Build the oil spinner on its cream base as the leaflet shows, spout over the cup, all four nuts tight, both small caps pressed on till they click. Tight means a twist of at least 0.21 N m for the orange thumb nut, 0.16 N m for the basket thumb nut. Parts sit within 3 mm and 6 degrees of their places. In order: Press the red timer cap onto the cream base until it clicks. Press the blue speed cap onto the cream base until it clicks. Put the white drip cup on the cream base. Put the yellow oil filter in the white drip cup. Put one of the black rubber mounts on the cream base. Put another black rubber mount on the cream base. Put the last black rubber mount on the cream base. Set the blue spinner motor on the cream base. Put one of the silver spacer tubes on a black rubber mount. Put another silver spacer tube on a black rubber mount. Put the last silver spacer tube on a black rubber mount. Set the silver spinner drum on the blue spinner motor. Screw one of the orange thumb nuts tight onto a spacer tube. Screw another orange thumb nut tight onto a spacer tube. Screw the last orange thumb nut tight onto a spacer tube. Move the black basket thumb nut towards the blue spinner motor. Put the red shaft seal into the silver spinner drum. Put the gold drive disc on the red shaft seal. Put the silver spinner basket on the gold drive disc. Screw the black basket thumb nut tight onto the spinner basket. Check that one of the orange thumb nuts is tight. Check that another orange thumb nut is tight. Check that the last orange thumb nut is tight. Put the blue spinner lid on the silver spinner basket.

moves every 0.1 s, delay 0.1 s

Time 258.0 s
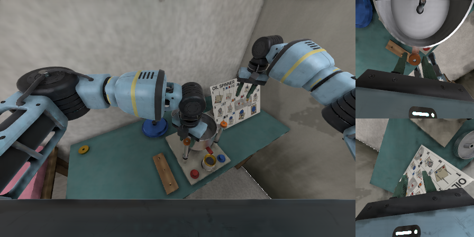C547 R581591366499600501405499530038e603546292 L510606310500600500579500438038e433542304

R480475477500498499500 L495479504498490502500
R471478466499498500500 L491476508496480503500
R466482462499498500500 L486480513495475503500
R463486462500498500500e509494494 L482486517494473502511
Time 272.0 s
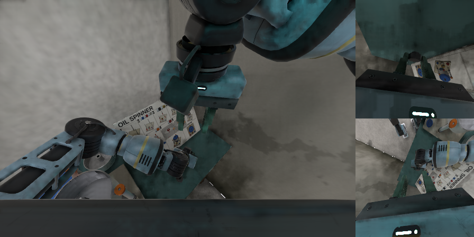C547 R508553287499600500401499516038e583514294 L517652322532576557413500548033e430577298

L500501500
hold
hold
hold
L501502501
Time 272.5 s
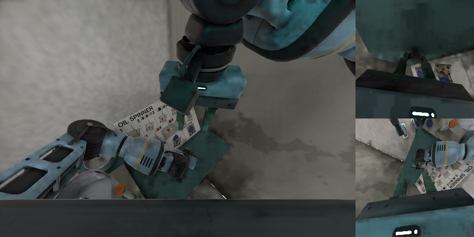C547 R508553287499600500401499516038e583514294 L517654322532576557412500548033e431578298

L501504501500499500500
L501505501
L500505501
L500504500
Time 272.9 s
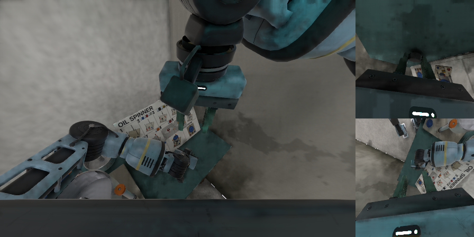C547 R508553287499600500401499516038e583514294 L517656323531576557412500548033e431579297

L499504500
L499504500
L500500500
hold
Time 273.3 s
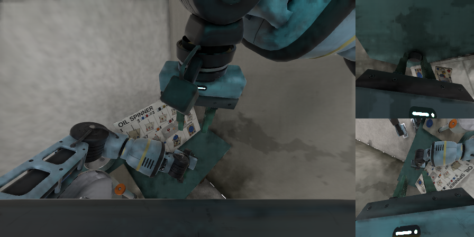C547 R508553287499600500401499516038e583514294 L517656323532575558412500548033e431580297

hold
hold
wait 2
L499500500500500500514
L499500500500500500513
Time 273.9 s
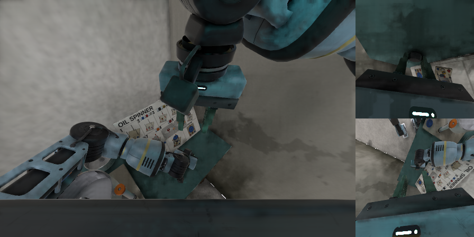C547 R508553287499600500401499516038e583514294 L517656323531576557412500548033e431580297

hold
hold
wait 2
L500493500
L500483500500500501500
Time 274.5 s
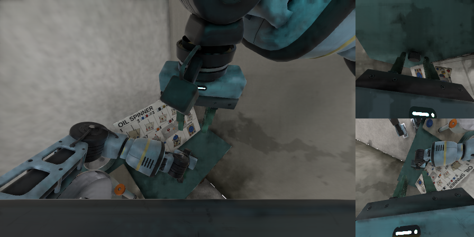C547 R508553287499600500401499516038e583514294 L517656323531576557412500548046e431580297

L500470500499503501500e494477509
L498458500497506502500e490465512
L495451500496508503500e486457511
L493449500495510503505e483453509
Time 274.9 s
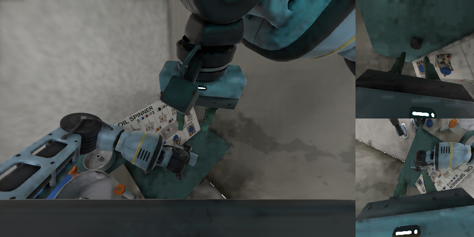C547 R508552287499600500401499516038e583514294 L517644323532577555414500552046e428571300

L489449502495511504500e480450506
L484450504495511504500e477450501
L478451507495511504500e473450496
L473453509495510504500e470453491
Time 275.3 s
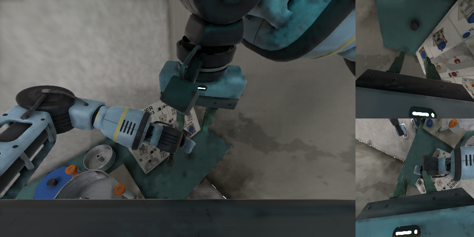C547 R508553287499600500401499516038e583514294 L512622324536582544423499564051e420550303

L469457510495510504500
L465459512495511504500
L461464513495511505500
L459467515496510505500
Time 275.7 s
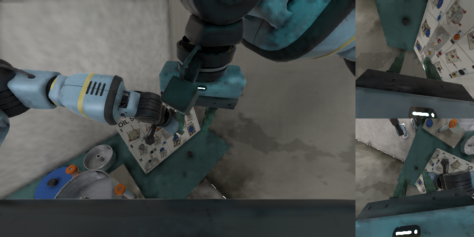C547 R508553287499600500401499516038e583514294 L499603328536587532435499576051e405532298

L458472516496510505500
L456477516496511505500
L453481516496511506500e477496484
L451483516497511506500e480497485
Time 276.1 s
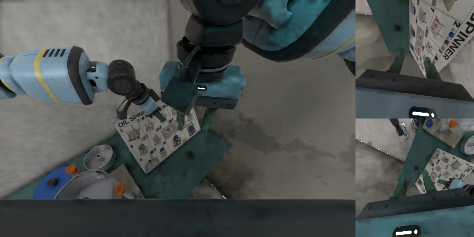C547 R508553287499600500401499516038e583514294 L480590335534592521448500585051e392527290

L449487517497510506500e482499486
L448490518498510506500
L449494518498511506500
L450499519498511506500
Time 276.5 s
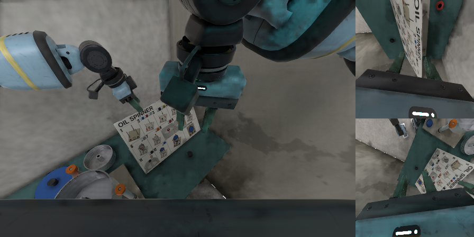C547 R508553287499600500401499516038e583514294 L458584343529595512462499592051e384527284

L451506518498510506500e496505498
L455515516498510506500e497505498
L470532510499507504500
L487548504500503503500
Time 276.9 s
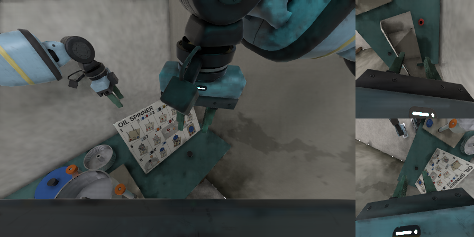C547 R508553287499600500401499516038e583514294 L437586350522597505477500597051e382530283

L496555501
L499555500e501521504
L500555501e504521506
L500555502e507524507
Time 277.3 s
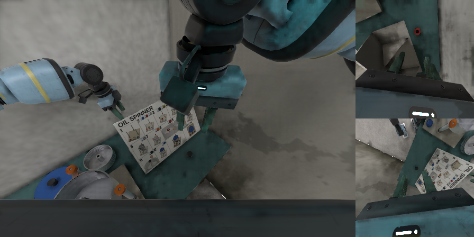C547 R508553287499600500401499516038e583514294 L433609351520598504480500598051e382539284

L500554502e508525507
L500553501e509525506
L500552500e510526506
L500544501e510523505
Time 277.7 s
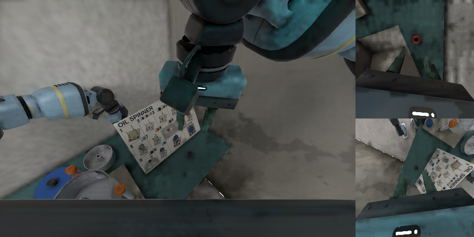C547 R508553287499600500401499516038e583514294 L433633352520598504480500598051e386550287

L500535499e508519503
L500523500e506513502
L500512500
L500506499
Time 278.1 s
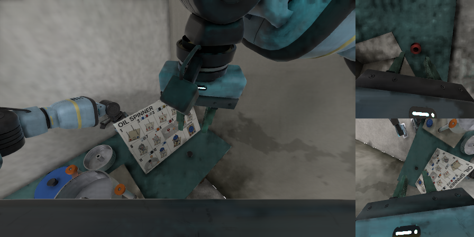C547 R508552287499600500401499516038e583514294 L433648352520598505480500598051e389559289

hold
hold
hold
L499506501
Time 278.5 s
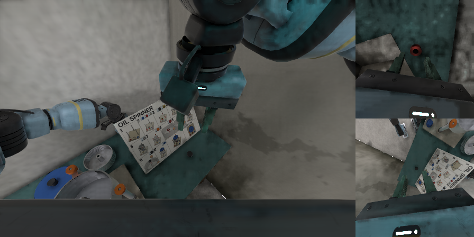C547 R508553287499600500401499516038e583514294 L433650352520598505480499598051e390559289

L499512502
L499516501499501499500
L500515500
L500513499
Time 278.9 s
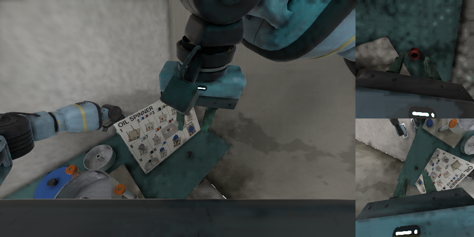C547 R508553287499600500401499516038e583514294 L432655352520598504481501598051e391563290

L500508500
hold
hold
L500500500500500500460
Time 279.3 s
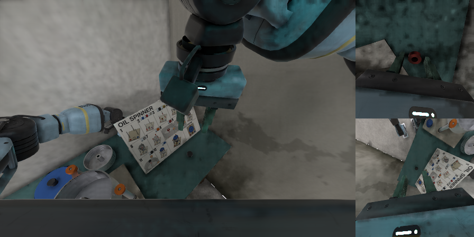C547 R508553287499600500401499516038e583514294 L433658352521598504481500598051e393565290

L500500500500500500460
L500500500500500500460
L500500500500500500468
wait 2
R500500513 L500492500
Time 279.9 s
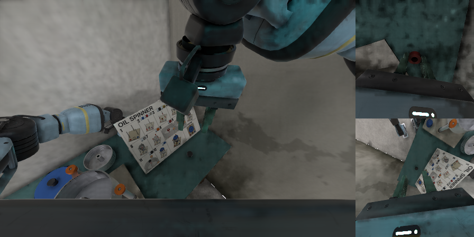C547 R508553287499600500401499516038e583514294 L433658352521598504481500598031e393565290

R500500527 L500482500
R499502539 L500466501e490477498
R498504548500500499500e496498500 L501453500500501500500e487470497
R499506552e494496500 L500445500500502500500e486469495
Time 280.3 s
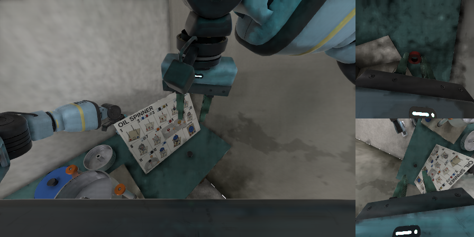C547 R508553298499600499401499516038e583516295 L433650352521598504481500598031e390560289

R500507553e492504504 L500445498499503500500e488472494
R500510554e488510506 L501445498e490473494
R500512555e484511507 L502445498500502500500e492474494
R499516553e482512507 L504446497500502500500e494475494
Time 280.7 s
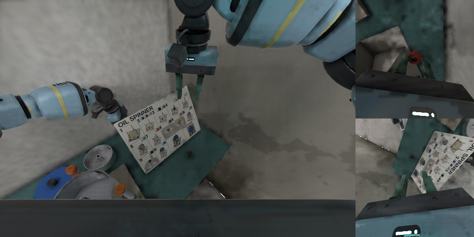C547 R508556321500600499401500516038e579517296 L433626352521598504483500599031e384547287

R499522549e481514507 L506447495499502500500e496476495
R499526539 L509449492499502500500e497478495
R499526528 L513450488500502500500e497478494
R499521516 L520454481500502500500e498479494
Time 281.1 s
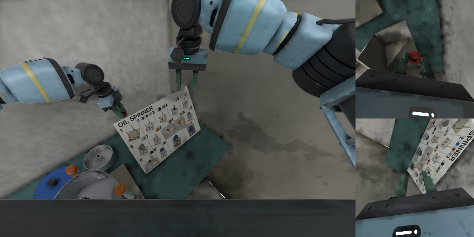C547 R508565341500600499401500516038e571523299 L435602349521598503486500599031e382536284

R499515506 L526460474500502500500e499481495
R499507501 L531468470499502500500e501482496
R500502500 L533476467499502500500
L536483464500502500500
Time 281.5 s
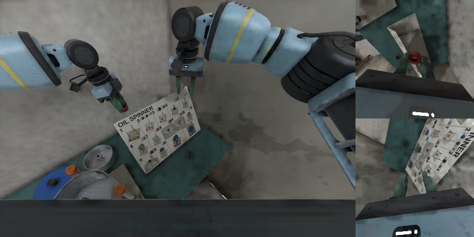C547 R508572346500600499401500516038e569527301 L446585339520598503489500599031e381528281

L537491462499502500500
L538495463499502500500
L539500463500502499500e513489507
L540507464500502499500
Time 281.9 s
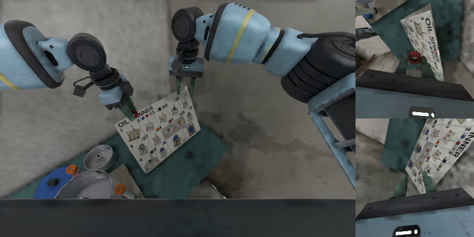C547 R508572346500600500401500516038e569527301 L462580322520598502492500600031e384523282

R500500499 L537513466500502500500
L528522474499502500500
L518527484
L508523492500501499500
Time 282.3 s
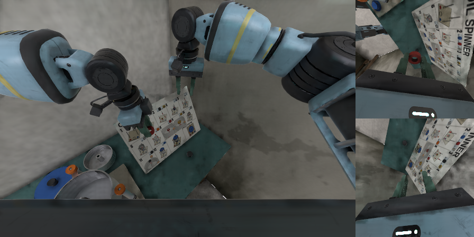C547 R508572346500600500401500516038e569527301 L477585308520598501495500600031e392521288

L502516497e501503502
L500508499e500499500
Le499501500
L500500500
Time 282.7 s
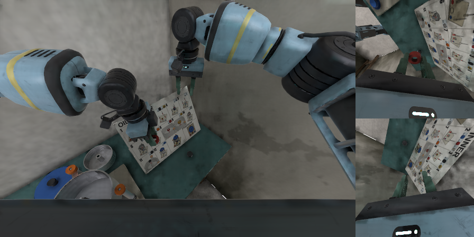C547 R508572346500600500401500516038e570527301 L479593306521598501496500600031e394523289

hold
hold
hold
B500502503
B499506511
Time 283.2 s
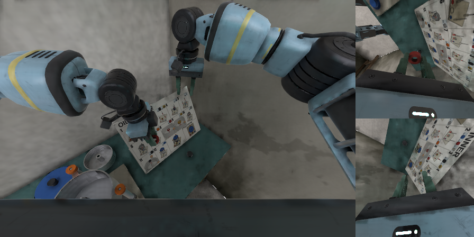C547 R508572346500600500401500516038e570527301 L479593306521598501496500600031e393524290

B498512523
B497518534
B497524544
B496529553
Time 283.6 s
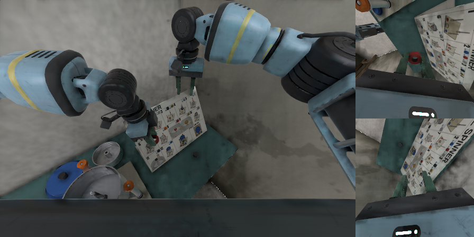C547 R508572346500600500401500516038e569527301 L479593306520598501496500600031e393524289

B495532559
B494533562
B494533563
B494533562
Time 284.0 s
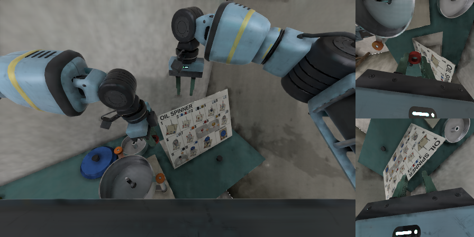C547 R508572346500600499401500516038e570527300 L479593306521598501496500600031e393524289

B494531558
L500500500 B495528552
B496523544
B497518534
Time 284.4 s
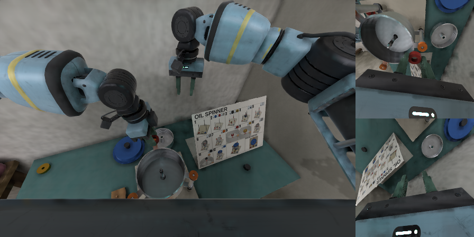C547 R508572346500600499401500516038e570527301 L479593306521598501496500600031e394524289

B498512523
B500506511
hold
hold
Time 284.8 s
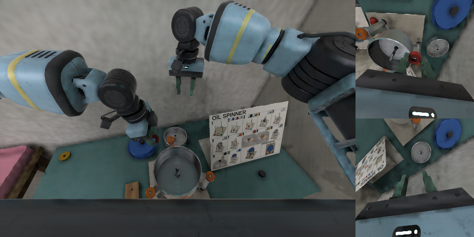C547 R508572346500600500401500516038e570527301 L479593306521598501496500600031e394524290

hold
hold
hold
hold
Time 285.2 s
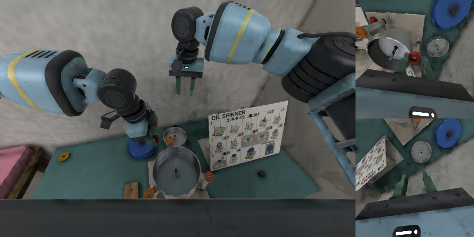C547 R508572346500600500401500516038e569527301 L479593306521598501496500600031e393524290

hold
L509500492500501500500
L519501483499502500500
L530504474500503500500
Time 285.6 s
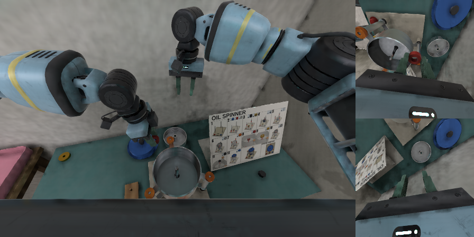C547 R508572346500600500401500516038e570527301 L481593304521598501496500600031e394524290

L537507468500504500500
L536509467500504500500e538494515
L530511471500503500500
L519513481
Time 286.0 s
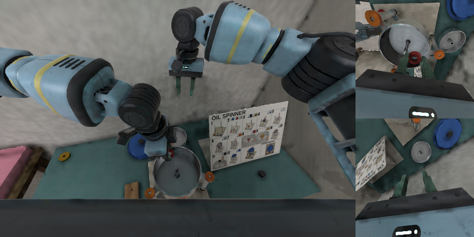C547 R508572346500600500401500516038e569527301 L495596291520598500501500600031e409522297

L508514491499501499500
L502509497
L499504499
L499501500
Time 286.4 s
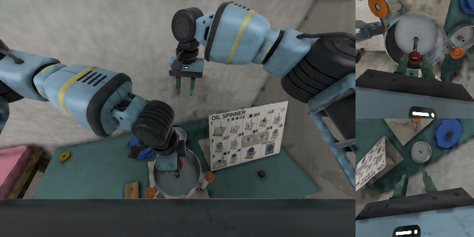C547 R508572346500600500401500516038e569527301 L500601286521598499503501600031e416524299

hold
hold
hold
L499503499501500501500
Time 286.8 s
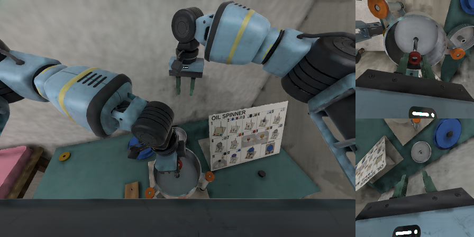C547 R508572346500600500401500516038e569527301 L500601286521598499503501600031e415525299

L499506498
L499510499
L499515500
L499523500
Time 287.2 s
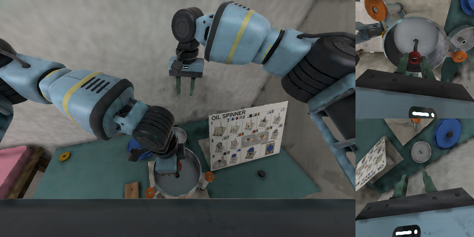C547 R508572346500600500401500516038e569527301 L499605286520598500503500600031e416526300

L499528500
L500528500e504515505
L500525500e506513504
L500518500
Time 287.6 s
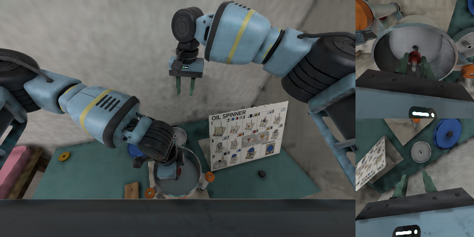C547 R508572346500600500401500516038e569527301 L499616285520598499503500600031e418532301

L499511500
L500507500
hold
hold
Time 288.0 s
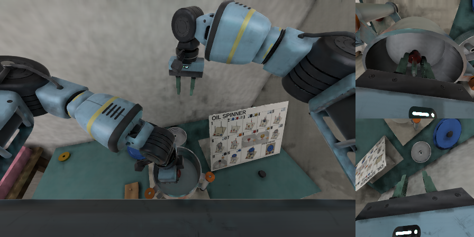C547 R508572346500600500401500516038e570527301 L499621285520598500503500600031e419536302

hold
L500501500
L501503501500500501500
L501504501499500501500
L501505501
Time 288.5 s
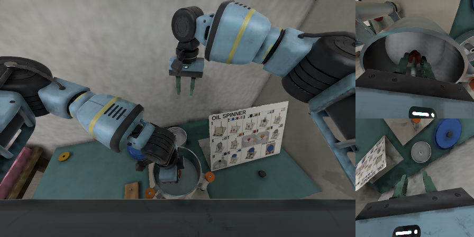C547 R508572346500600500401500516038e570527301 L499622286519598499503500600031e420536302

L500505500
L500505500
L500506500
L500505500
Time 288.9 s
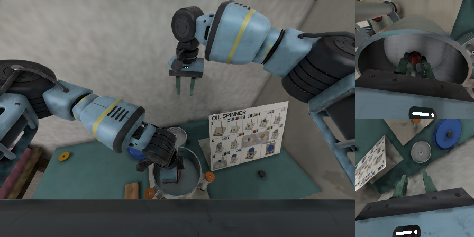C547 R508572346500600500401500516038e570527301 L499624286519598499503501600031e420538303

L500505500
L500505500
L500504500
hold
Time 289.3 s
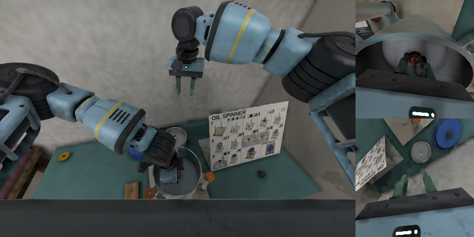C547 R508572346500600500401500516038e570527301 L499626286519598499503501600031e420539303

hold
hold
L500502500500500501515
L500502500500500501514
hold
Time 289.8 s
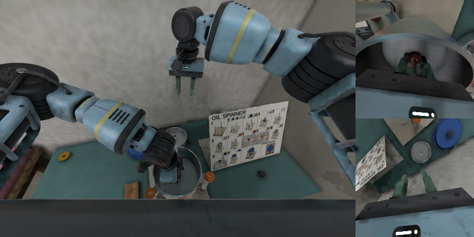C547 R508572346500600500401500516038e570527301 L499626286519598499503500600037e420539303

hold
hold
hold
L500493500
L500485499
